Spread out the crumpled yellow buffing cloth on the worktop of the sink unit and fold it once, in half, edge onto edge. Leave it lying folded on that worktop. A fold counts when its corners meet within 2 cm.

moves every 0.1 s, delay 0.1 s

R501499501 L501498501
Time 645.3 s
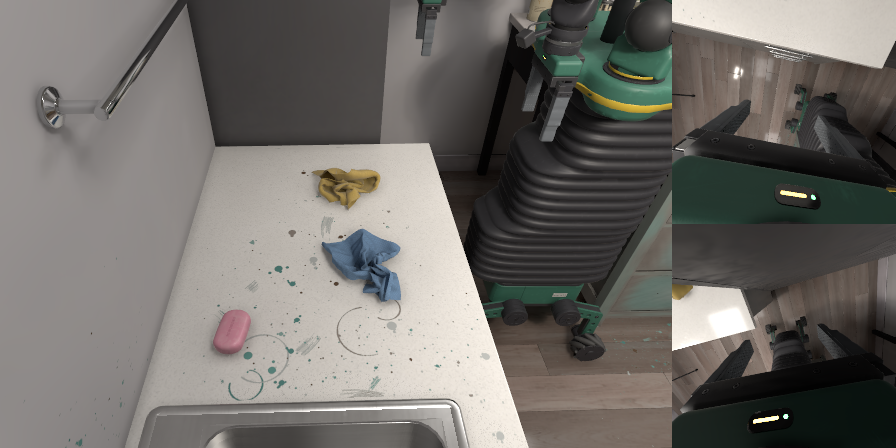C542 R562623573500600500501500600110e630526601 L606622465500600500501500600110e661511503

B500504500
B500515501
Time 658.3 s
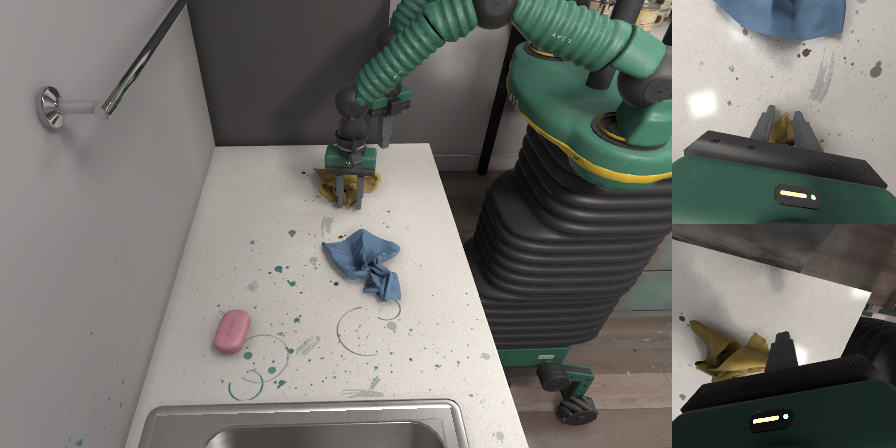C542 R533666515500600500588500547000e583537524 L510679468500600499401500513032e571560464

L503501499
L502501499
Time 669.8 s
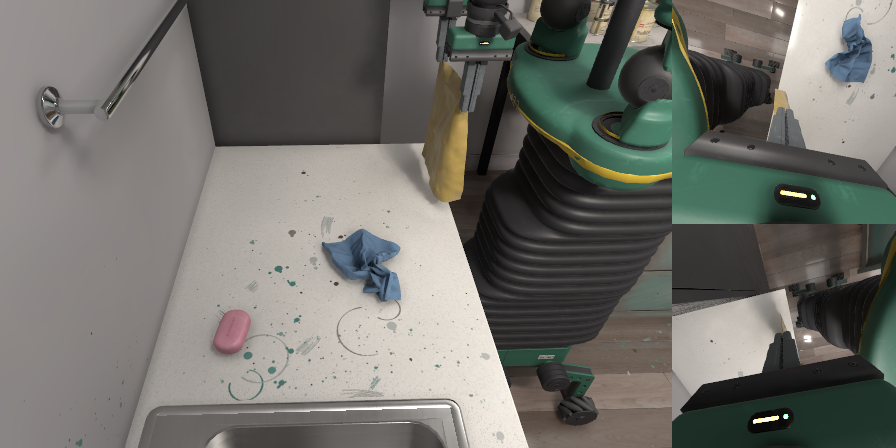C542 R565612523500600499600500503002e633509543 L567612462500600500400500496002e636509446

hold
hold
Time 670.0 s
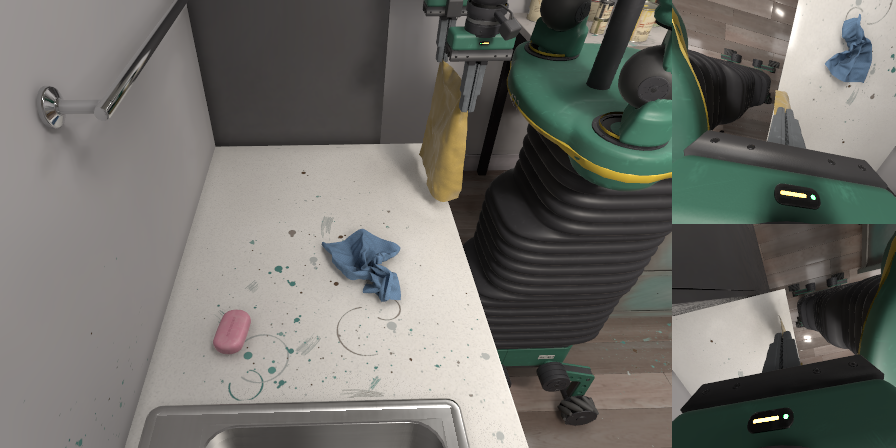C542 R565612523500600499600500503002e633509543 L567612462500600500400500496002e636509446

hold
hold
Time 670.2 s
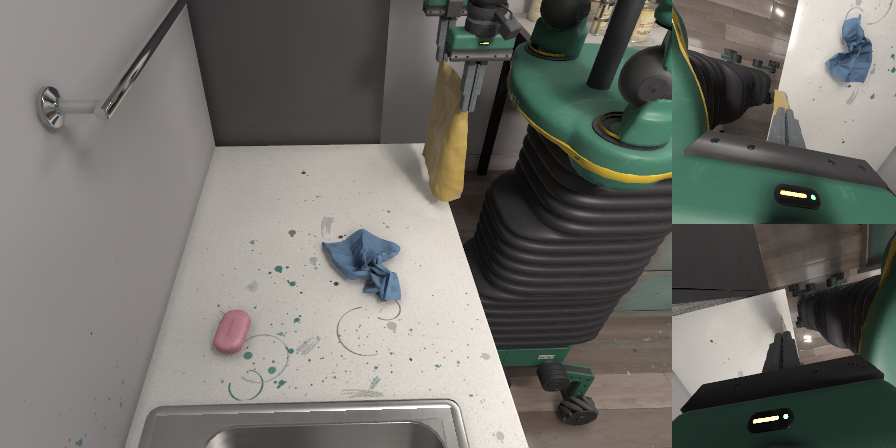C542 R565612523500600499600500503002e633509543 L567612462500600500400500496002e636509446

hold
hold
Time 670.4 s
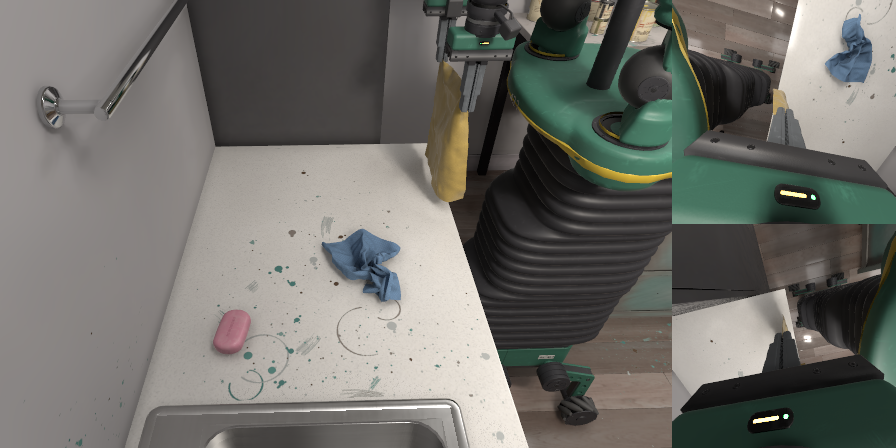C542 R565612523500600499600500503002e633509543 L567612462500600500400500496002e636509446

hold
hold
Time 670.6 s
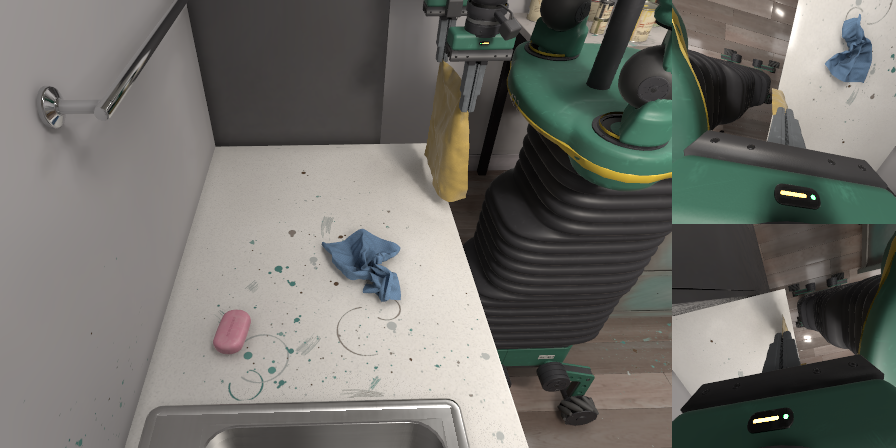C542 R565612523500600499600500503002e633509543 L567612462500600500400500496002e636509446

hold
hold
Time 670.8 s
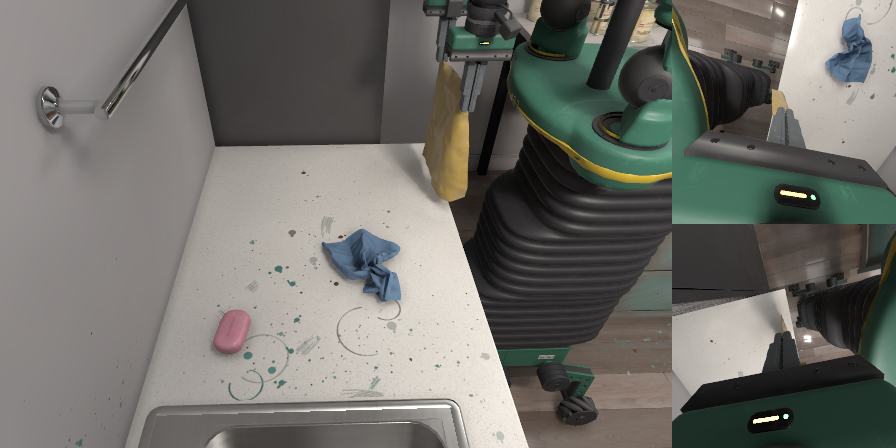C542 R565612523500600499600500503002e633509543 L567612462500600500400500496002e636509446

hold
hold
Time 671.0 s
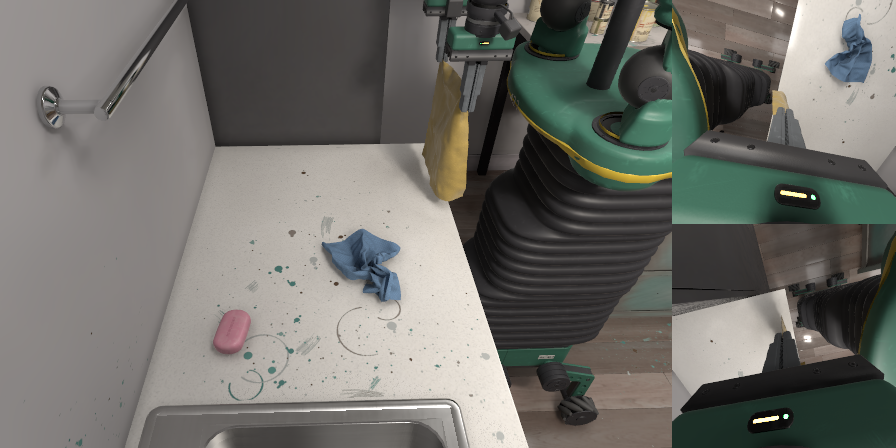C542 R565612523500600499600500503002e633509543 L567612462500600500400500496002e636509446

hold
hold
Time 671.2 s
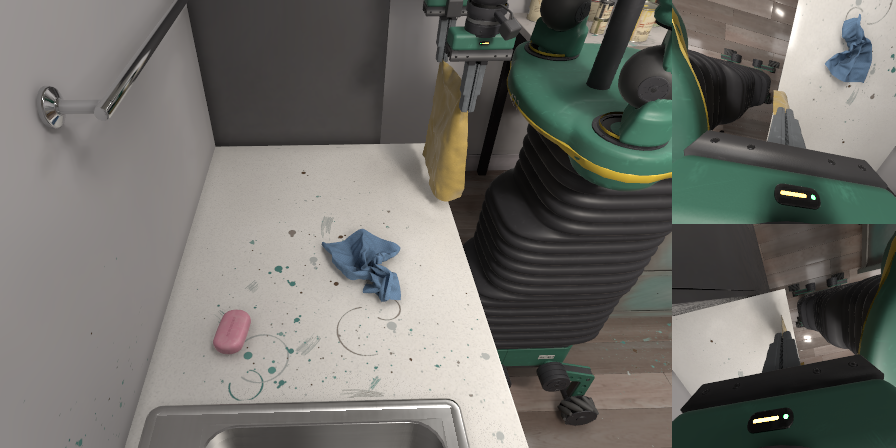C542 R565612523500600499600500503002e633509543 L567612462500600500400500496002e636509446

hold
hold
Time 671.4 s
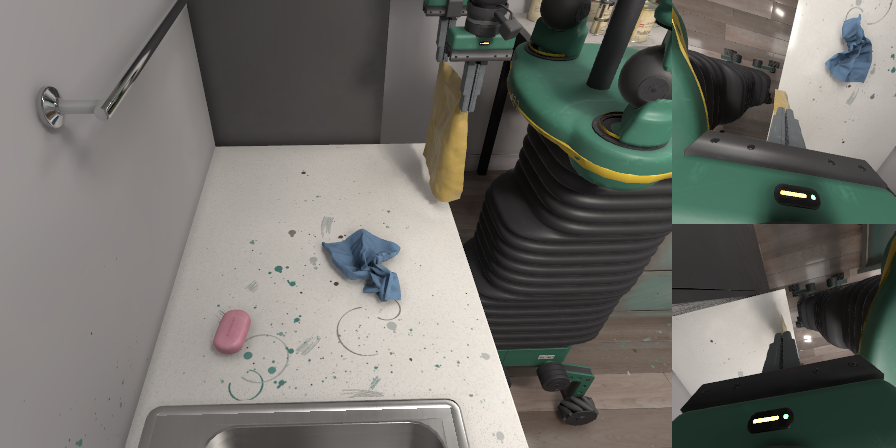C542 R565612523500600499600500503002e633509543 L567612462500600500400500496002e636509446

hold
hold
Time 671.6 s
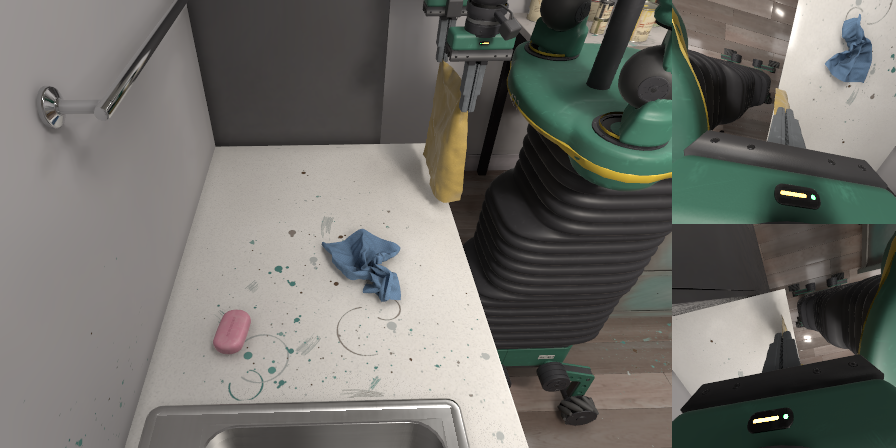C542 R565612523500600499600500503002e633509543 L567612462500600500400500496002e636509446

hold
hold
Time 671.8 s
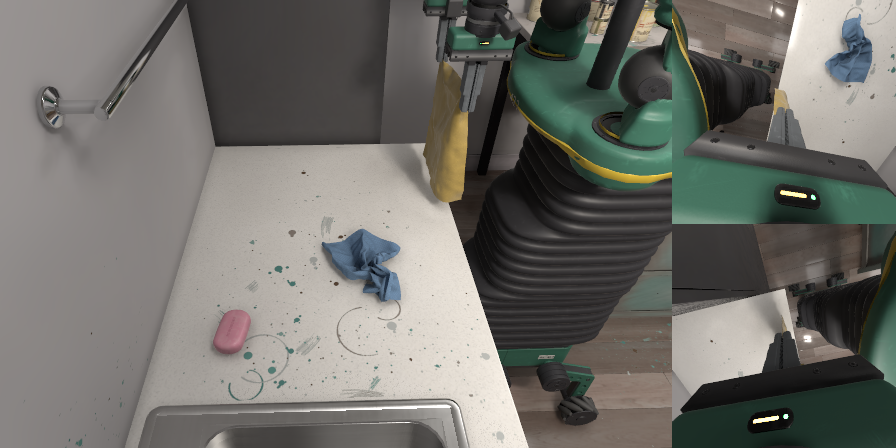C542 R565612523500600499600500503002e633509543 L567612462500600500400500496002e636509446

hold
hold
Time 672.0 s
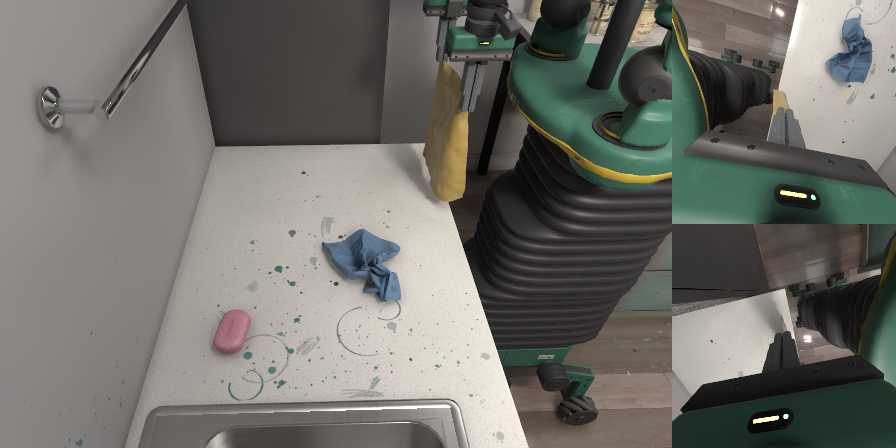C542 R565612523500600499600500503002e633509543 L567612462500600500400500496002e636509446

hold
hold
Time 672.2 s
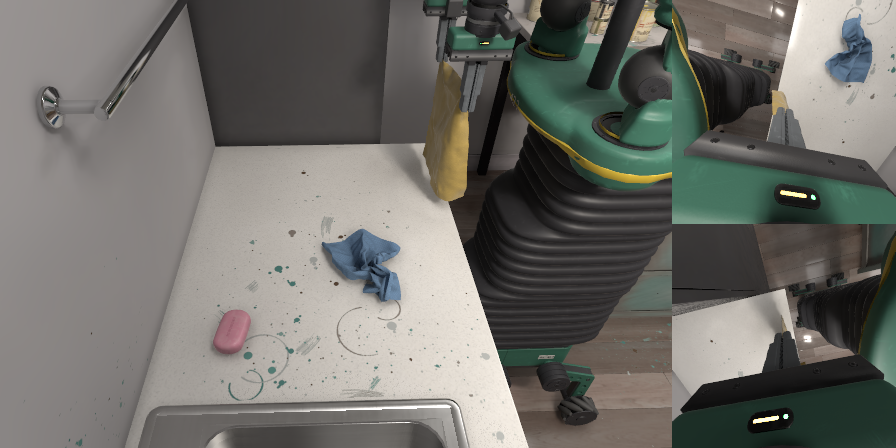C542 R565612523500600499600500503002e633509543 L567612462500600500400500496002e636509446

hold
hold
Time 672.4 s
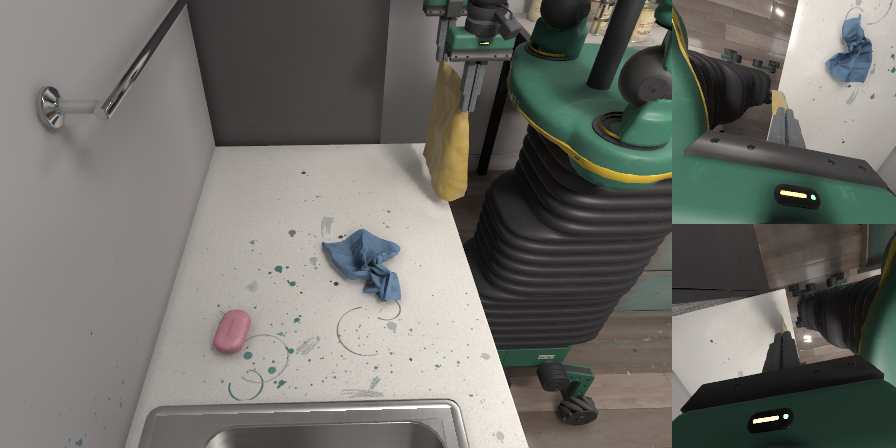C542 R565612523500600499600500503002e633509543 L567612462500600500400500496002e636509446

hold
hold
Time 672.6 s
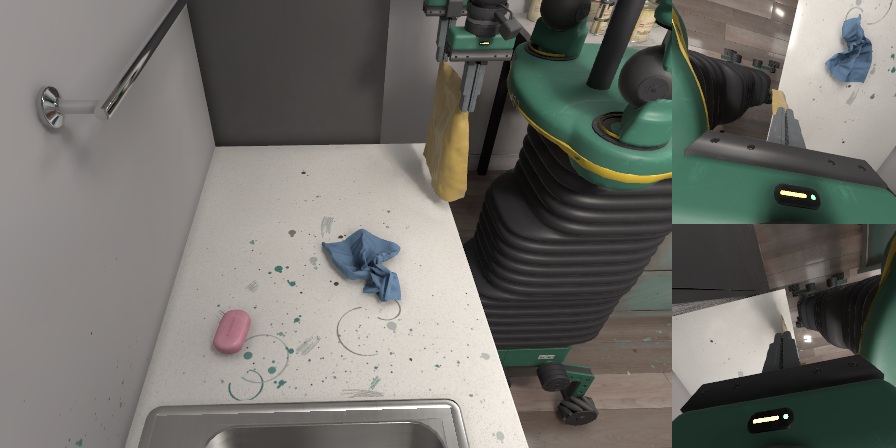C542 R565612523500600499600500503002e633509543 L567612462500600500400500496002e636509446

hold
hold
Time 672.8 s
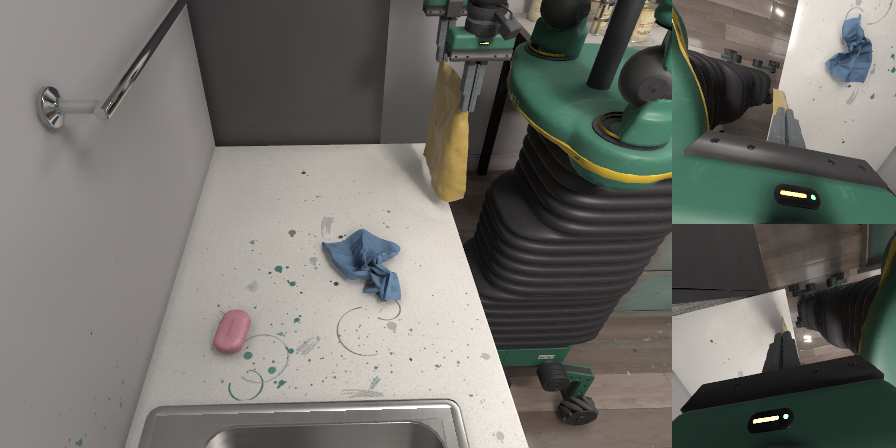C542 R565612523500600499600500503002e633509543 L567612462500600500400500496002e636509446

hold
hold
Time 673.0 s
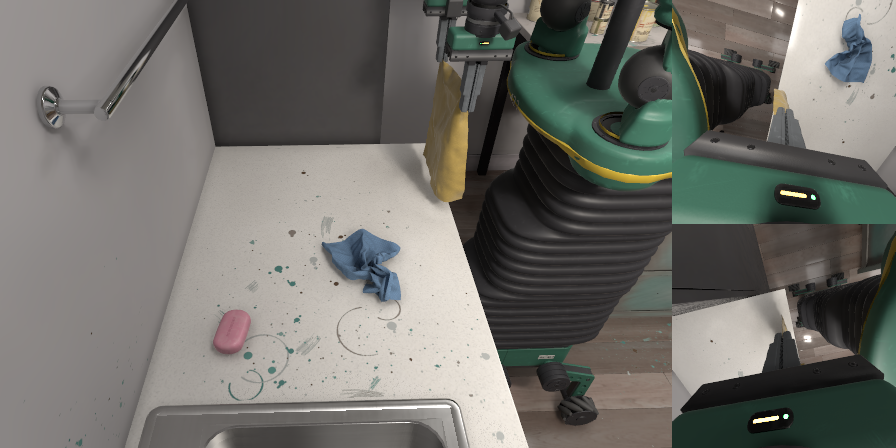C542 R565612523500600499600500503002e633509543 L567612462500600500400500496002e636509446

hold
hold
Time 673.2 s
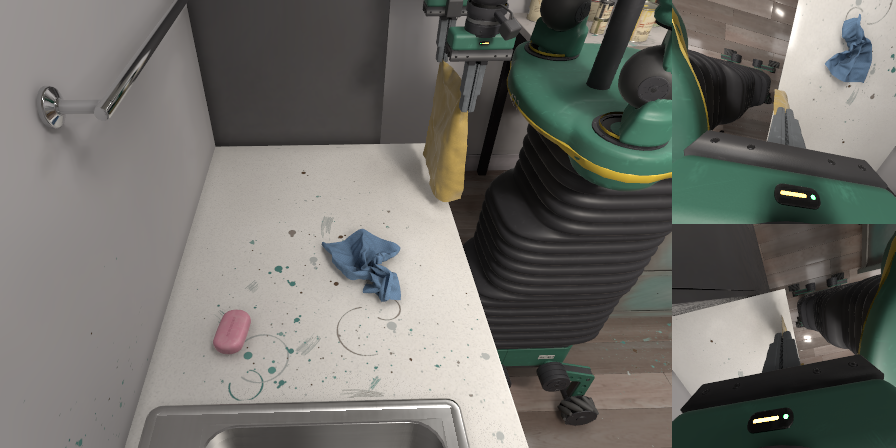C542 R565612523500600499600500503002e633509543 L567612462500600500400500496002e636509446

R494503500 L495503499
R486508500 L486508499
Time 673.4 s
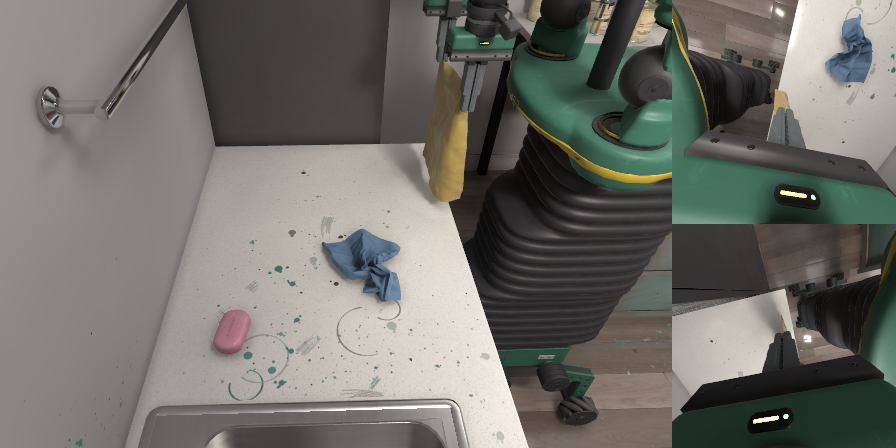C542 R565612523500600499600500503002e633509543 L567612462500600500400500496002e636509446

R473515500 L473516498
R462522500 L462523497500500500500
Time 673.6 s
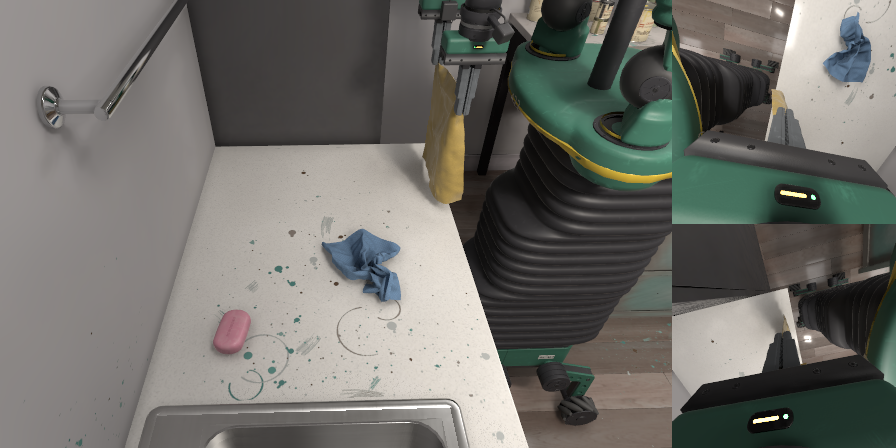C542 R561614523500600500600500503002e630510541 L563614462500600500400500496002e632510448

R456528500 L457528496
R455532500 L456531497
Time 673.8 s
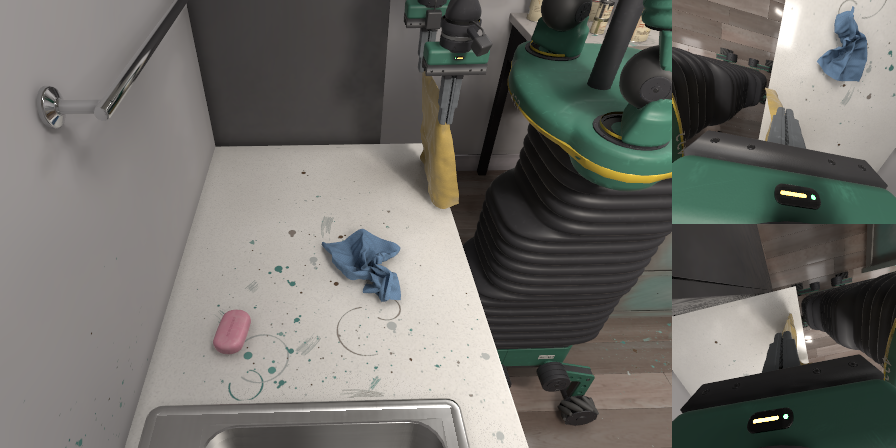C542 R555618523501600500600499503002e621512538 L557618462501600500400501496002e624512452

R458535500500500501500 L459535497
R462537499 L462537498
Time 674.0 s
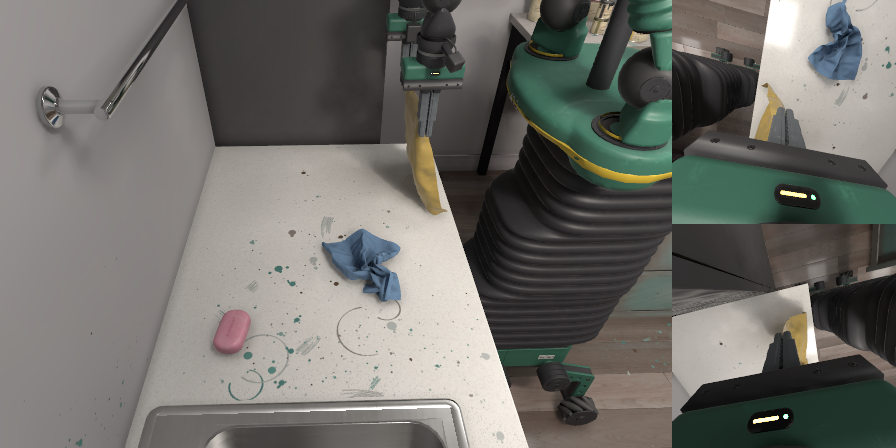C542 R543627523501600500600499503002e611515534 L545627461502600500400501496002e613515456

R464539499 L463539498
R464540498 L464540498
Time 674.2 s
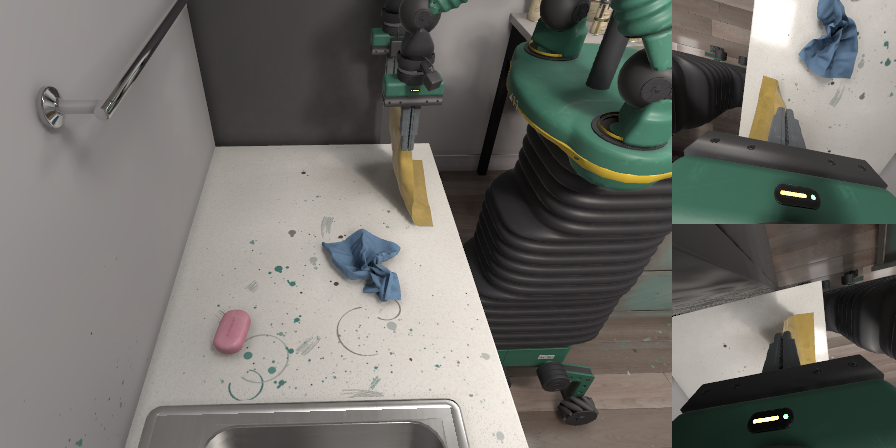C542 R535635523501600500600499503002e601521531 L537635460501600500400501496002e603521458

R463541498 L464541499
R463541498 L464541499
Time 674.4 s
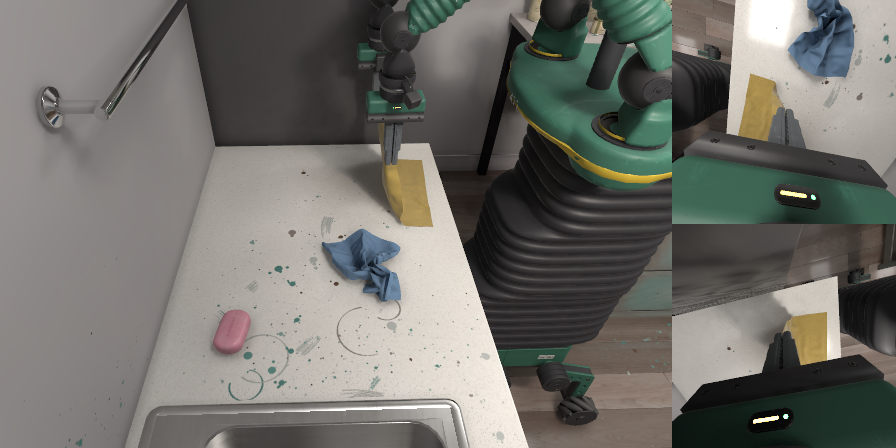C542 R527644522501600500600499503002e592527529 L530644460501600500400501496002e594527460

R464541499 L463541498
R464540499 L464540498
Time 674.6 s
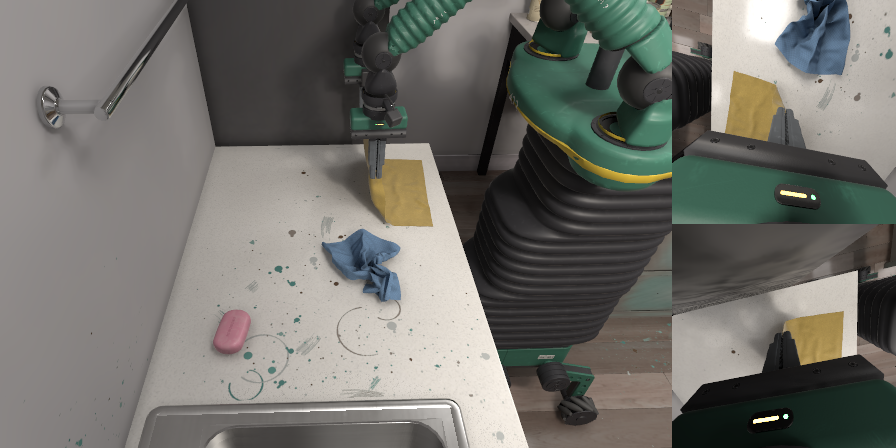C542 R519653522501600500600499504002e583535527 L522653460501600500400501496002e586535461

R466537498 L465537499
R468533498 L467533499
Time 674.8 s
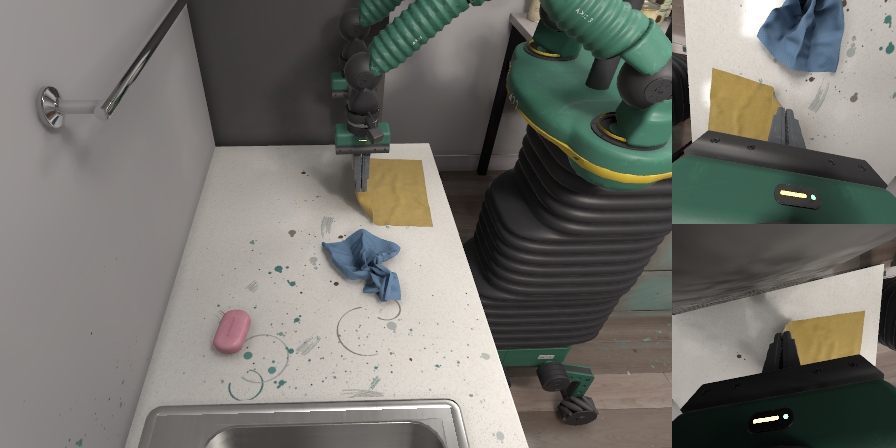C542 R512661522501600500600499503002e576544527 L514661460501600500400501496002e579544461

R470529499 L470529499
R471525499 L472525499
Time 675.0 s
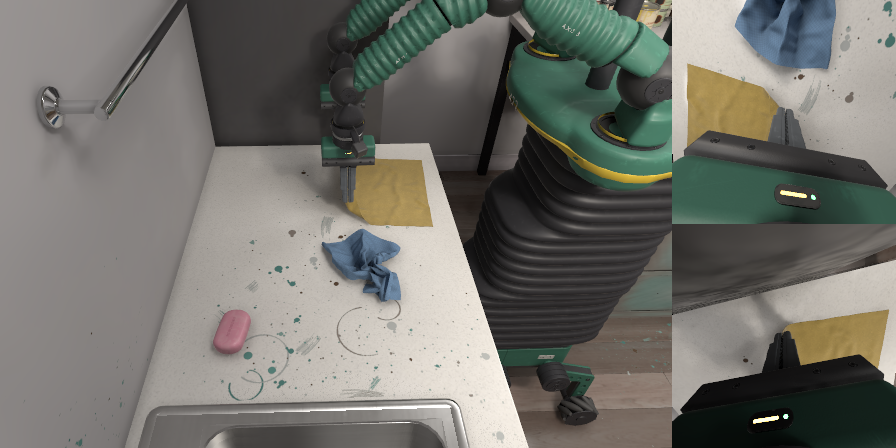C542 R505668522501600500600499503002e571554527 L507668459501600500400501496002e573554460

R473522499 L473522499
R475519498 L475520499
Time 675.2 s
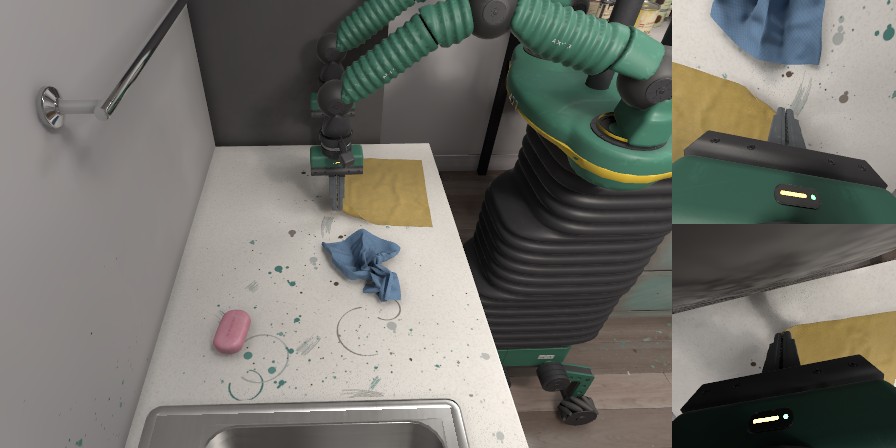C542 R499674522501600500600499503002e567563527 L501674459501600500400501496002e569563460

R481514498 L481515499
R488509499 L488508499
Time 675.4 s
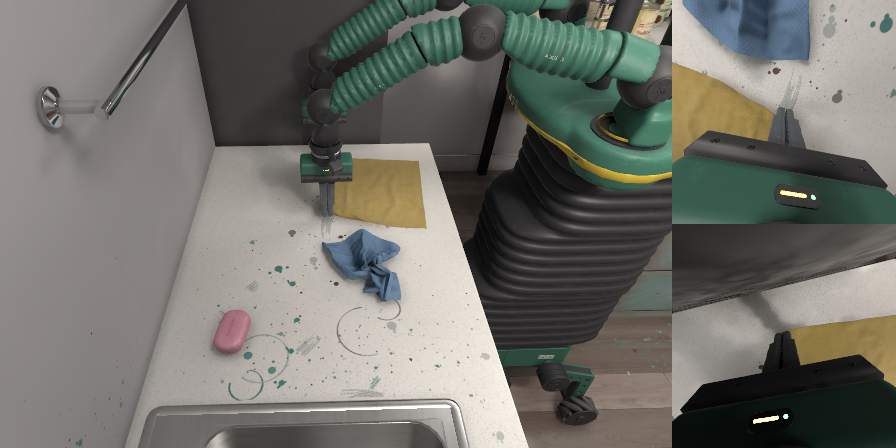C542 R494678521501600500600499503002e564573528 L496678459501600500400501496002e566572458

R495503500 L495502499
hold
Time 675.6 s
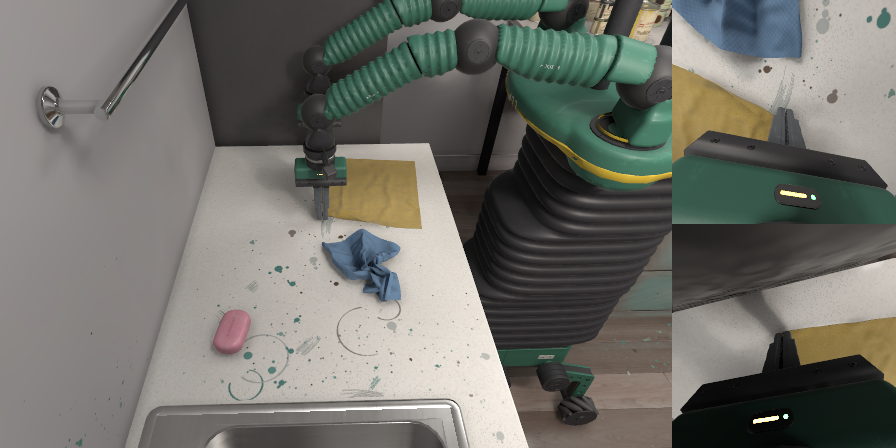C542 R492680521501600500600499503002e563579529 L494680459501600500400501496002e565578457

L502498500
hold
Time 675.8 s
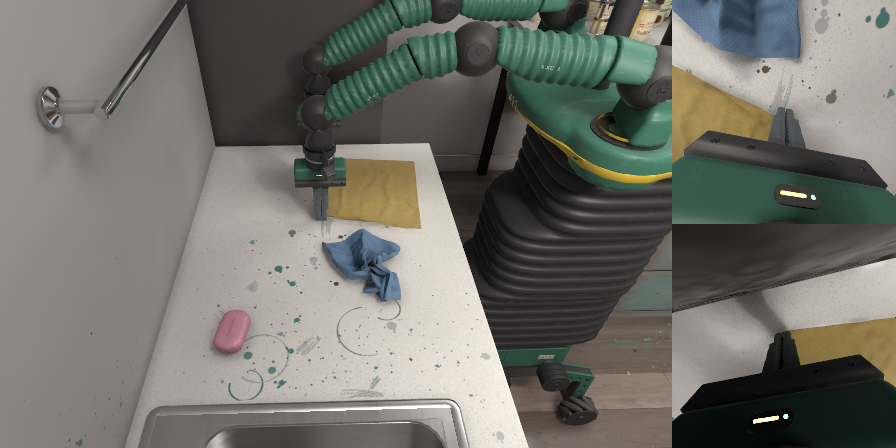C542 R491680521500600500600500503002e563580529 L493680459500600500400500496002e565579457

hold
hold
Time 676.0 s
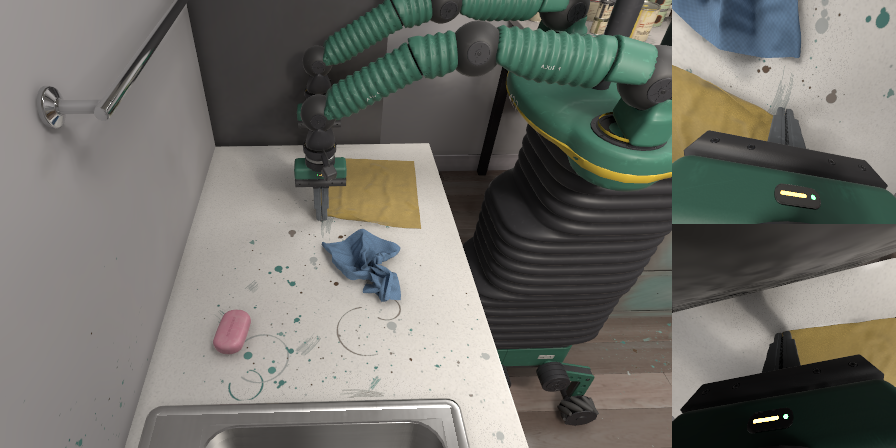C542 R491680521500600500600500503002e563579529 L494680459500600500400500496002e565579457

R506492500 L505492499
R510485500501500501500 L509484499500499501500
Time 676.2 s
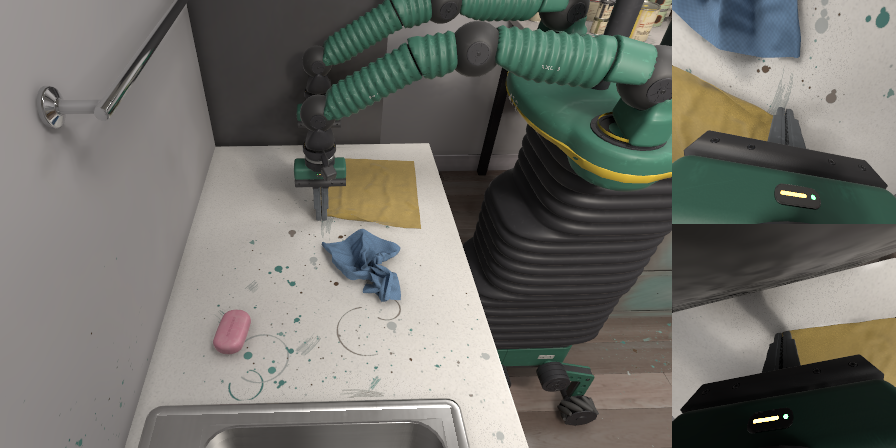C542 R491680521500600500600500503002e563579529 L494680459500600500400500496002e565579457

R517473500501501502500 L515473498500498502500
R525466500500501503500 L523465497500496503500
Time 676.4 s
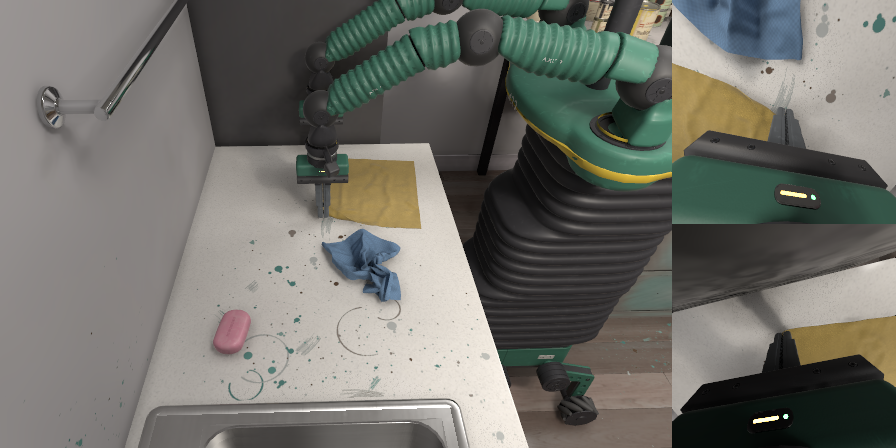C542 R493677521499600500600501503002e564574528 L495677459499600500400499496002e566574458

R533464499500501503500 L531464497500495503500
R540468498 L537468497500494502500
